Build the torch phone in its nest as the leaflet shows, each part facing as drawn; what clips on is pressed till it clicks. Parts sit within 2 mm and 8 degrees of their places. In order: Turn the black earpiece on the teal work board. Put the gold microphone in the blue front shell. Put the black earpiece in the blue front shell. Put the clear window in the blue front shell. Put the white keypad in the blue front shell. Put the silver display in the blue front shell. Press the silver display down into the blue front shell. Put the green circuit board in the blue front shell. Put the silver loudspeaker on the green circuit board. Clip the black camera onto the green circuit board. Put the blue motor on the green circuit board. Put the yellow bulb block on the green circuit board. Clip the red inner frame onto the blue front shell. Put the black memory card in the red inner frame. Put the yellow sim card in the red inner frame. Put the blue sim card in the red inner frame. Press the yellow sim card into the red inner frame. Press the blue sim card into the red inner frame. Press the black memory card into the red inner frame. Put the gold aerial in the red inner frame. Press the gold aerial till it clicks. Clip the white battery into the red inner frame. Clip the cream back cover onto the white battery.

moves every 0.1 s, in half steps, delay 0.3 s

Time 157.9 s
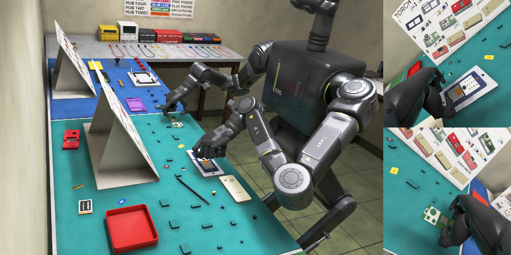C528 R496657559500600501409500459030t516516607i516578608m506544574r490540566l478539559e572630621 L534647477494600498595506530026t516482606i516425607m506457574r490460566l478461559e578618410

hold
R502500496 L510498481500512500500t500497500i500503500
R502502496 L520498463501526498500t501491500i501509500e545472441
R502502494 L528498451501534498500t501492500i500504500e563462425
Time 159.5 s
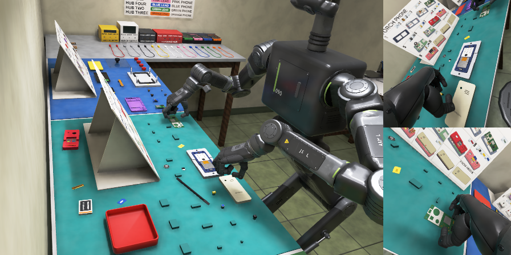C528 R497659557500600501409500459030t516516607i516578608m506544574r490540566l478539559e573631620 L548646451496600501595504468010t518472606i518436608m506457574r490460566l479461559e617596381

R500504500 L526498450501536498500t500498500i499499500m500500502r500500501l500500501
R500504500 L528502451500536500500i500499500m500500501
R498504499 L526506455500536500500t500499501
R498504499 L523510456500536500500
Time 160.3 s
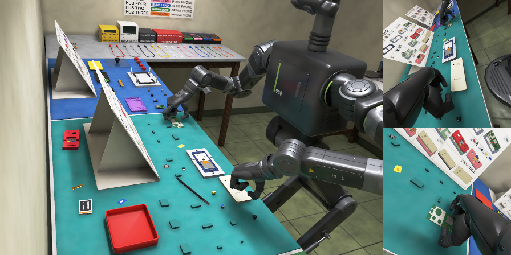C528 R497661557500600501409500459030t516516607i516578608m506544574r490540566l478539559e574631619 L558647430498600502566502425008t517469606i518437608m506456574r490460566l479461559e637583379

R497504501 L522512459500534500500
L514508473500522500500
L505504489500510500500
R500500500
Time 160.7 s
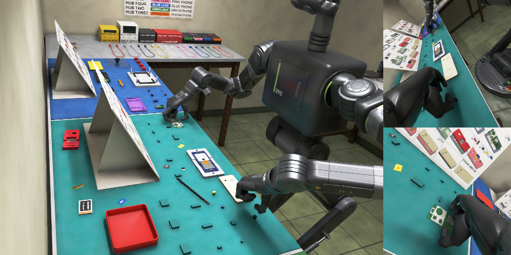C528 R497662557500600501409500459030t516516607i516578608m506544574r490540566l478539559e575632619 L562650420499600502546502411008t517469607i518437608m506456574r490460566l479461559e640582379

hold
hold
hold
hold
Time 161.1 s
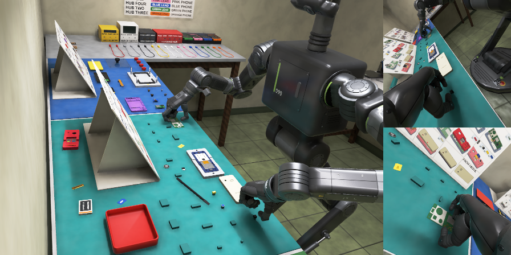C528 R497662557500600501409500459030t516516607i516578608m506544574r490540566l478539559e575632619 L564651417499600502536502407008t517469607i518437608m506456574r490460566l479461559e640583379

hold
R496500500 L497498503
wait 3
R500500500 L498500499
R500502500
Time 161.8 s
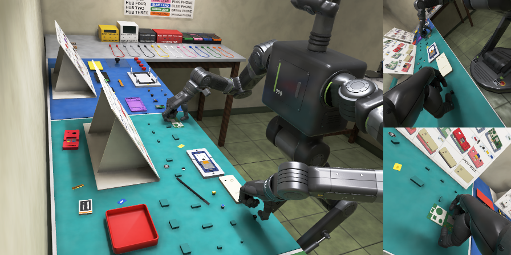C528 R497662557500600501409500459030t516516607i516578608m506544574r490540566l478539559e575632619 L564651417499600502536502407008t517469607i518437608m506456574r490460566l479461559e640583379

R500506500
R500508500
R499506502
R497504501
R498504499i500499500
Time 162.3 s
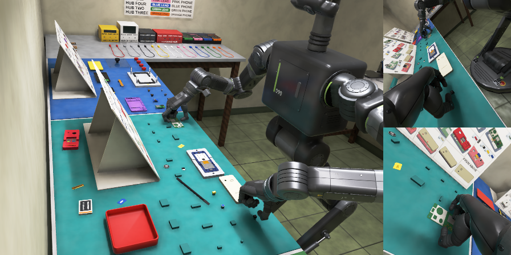C528 R497663557500600501409500459030t516516607i516578608m506544574r490540566l478539559e575632619 L563651417499600502536502407008t517469607i518437608m506456574r490460566l479461559e640583379

hold
hold
R499502502
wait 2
Rt500502499i500497500
Rt501505499i501495500
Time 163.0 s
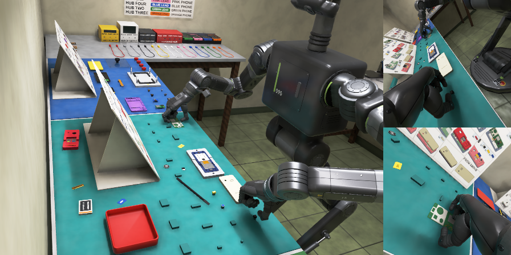C528 R497663557500600501409500459029t516516607i516578607m506544574r490540566l478539559e576632619 L563651417499600502536502407008t517469607i518437608m506456574r490460566l479461559e640583379

hold
Rt501504500i501495500
Rt500503500i500495500
Rt499500500i500498500m500500499
Rt499502499i500496499m500500497r500500497l501500498
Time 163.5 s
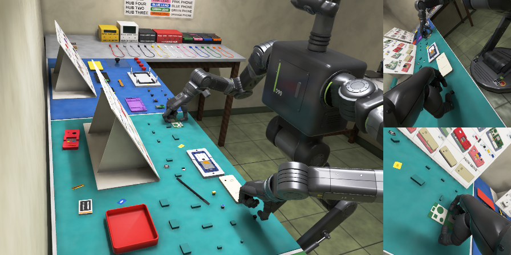C528 R497664557500600501409500459024t517520606i517574607m506544574r490540566l478539559e576632619 L563651417499600502536502407008t517469607i518437608m506456574r490460566l479461559e640583379

Rt500502499
Rt501503499m500500497l501500497
R498502499m500500497r500500497
Rm500500497l500500498
Rt500503499m500500497r500500497l500500498
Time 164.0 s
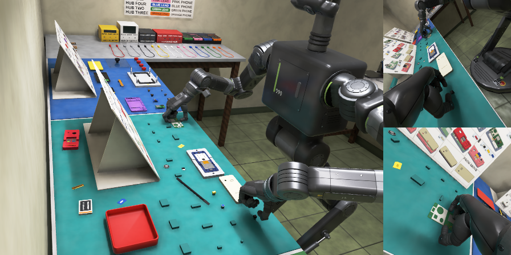C528 R497664557500600501409500459024t516520606i516574607m506544573r490541565l479539558e576632619 L563651417499600502536502407008t517469607i518437608m506456574r490460566l479461559e640583379

R498498499
R500496500m500500497r500500497l500501498
R500490500
R500484500
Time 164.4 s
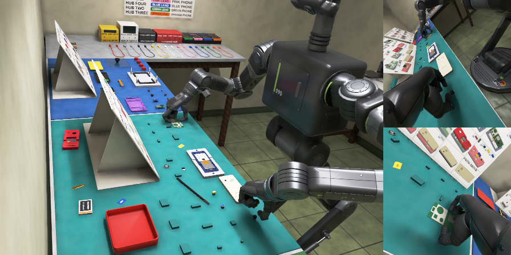C528 R497664557500600501409500459024t517520606i516574607m506544569r490540561l479539556e576632619 L563651417499600502536502407008t517469607i518437608m506456574r490460566l479461559e640583379

R498478499i501496499m500501498r499501499l500501499
R497478501
R497480501
R498480499r500502499l500500499
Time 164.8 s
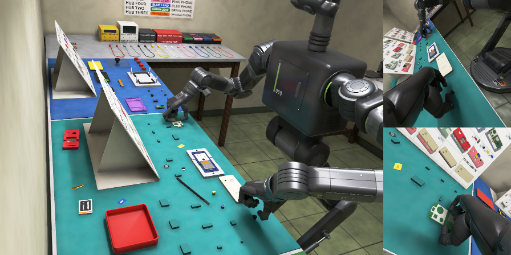C528 R497662557500600501409500459024t517520606i516574608m506544566r491540559l479540553e575632619 L563651417499600502536502407008t517469607i518437608m506456574r490460566l479461559e640583379

R498484499
R498490499
hold
hold
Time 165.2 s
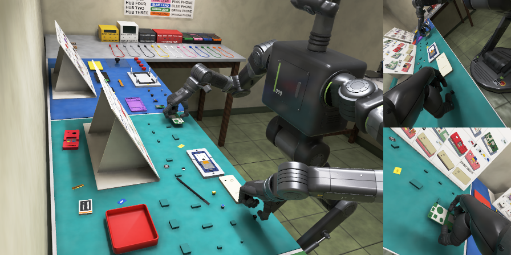C528 R497658557500600501409500459024t517520606i517574608m506545564r490541558l478541553e573631620 L563651417499600502536502407008t517469607i518437608m506456574r490460566l479461559e640583379

hold
R509492473500502500500
R520484448498504499500
R524480434497506501500
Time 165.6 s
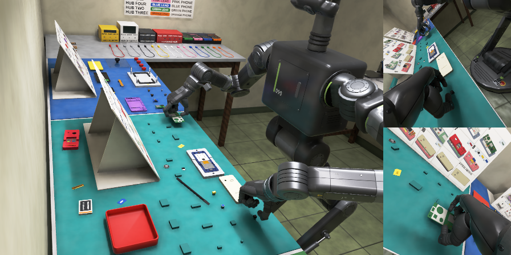C528 R497657557500600501409500459024t517520606i517574608m506545564r490543557l478541552e572630620 L563651417499600502536502407008t517469607i518437608m506456574r490460566l479461559e640583379

R525482432496508500500t500503500i500496500
R527490431t500503500i500497500
R493504517500498500500t500503501i500497501m500499510r500497509l501498508
Rt500503501i500496501
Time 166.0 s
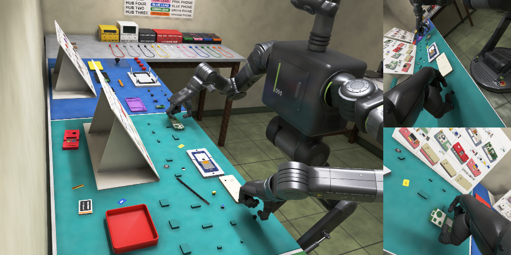C528 R500654547499600500408499462020t517522605i517570607m506545564r490543557l478541552e568633616 L563651417499600502536502407008t517469607i518437608m506456574r490460566l479461559e640583379

Rt500503501i500496501
Rt501503500i501495500l500500502
R498498499t501503500i501495500
Rt501503500i501495500
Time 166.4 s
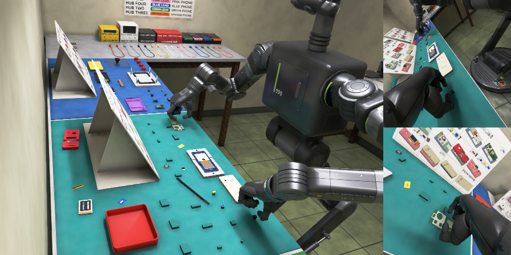C528 R500654547499600500407499462015t517525606i517567608m506543572r490540564l479539558e567633616 L563651417499600502536502407008t517469607i518437608m506456574r490460566l479461559e640583379

Rt500503500i500495500
Rt500503500i500495500
Rt500503500i500495500
Rt500504500i501495500
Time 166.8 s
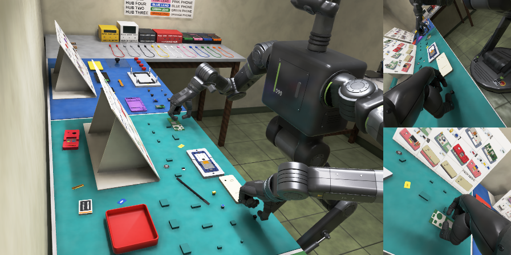C528 R500654547499600499408499462007t518530607i518560608m506544574r490540566l479539560e567633616 L563651417499600502536502407008t517469607i518437608m506456574r490460566l479461559e640583379

Rt500504500i501495500
Rt500504500i501495500
Rt500503500
R497502503t500496499i499510499
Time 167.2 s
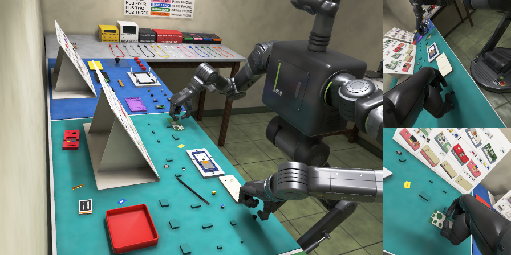C528 R500654547499600499408499462000t518534607i519555608m506544574r490540566l479539560e567633616 L563651417499600502536502407008t517469607i518437608m506456574r490460566l479461559e640583379

R495506507502500501500t500489499i498517499
R492510509t499485500i498518499
R491512511t497485502i497518500
R491512511502502501500
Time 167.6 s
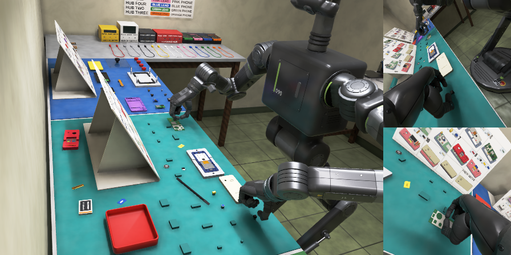C528 R500654547499600499408499462000t518535606i519556608m506544574r490540566l479539560e567633616 L563651417499600502536502407008t517469607i518437608m506456574r490460566l479461559e640583379

R493510510t498493500
R495512507
R497514503t501498499
R497512501
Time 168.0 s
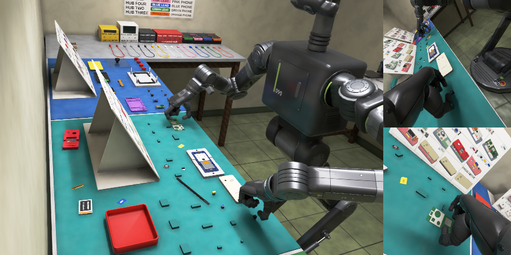C528 R499656550499600501407499462025t515519608i516575608m506544574r490540566l479539560e569633617 L563651417499600502536502407008t517469607i518437608m506456574r490460566l479461559e640583379

hold
hold
R500500500
hold
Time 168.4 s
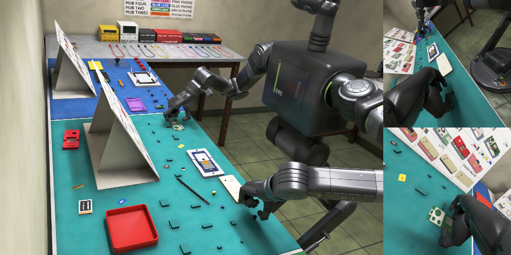C528 R498659550499600501407499463030t516516607i516578608m506544574r490540566l479539560e570633617 L563651417499600502536502407008t517469607i518437608m506456574r490460566l479461559e640583379

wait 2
R498506499499500502500
R498514499
R498520499
R498518499
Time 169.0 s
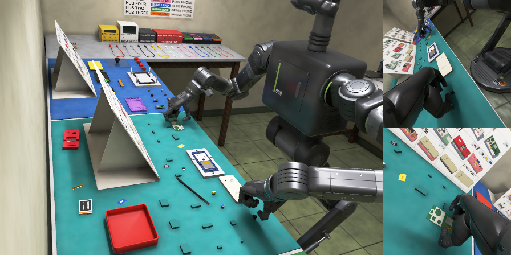C528 R498659550498600501407499463030t516516607i516578608m506544574r490540566l479539560e571633617 L563651417499600502536502407008t517469607i518437608m506456574r490460566l479461559e640583379

R500512500
hold
hold
hold
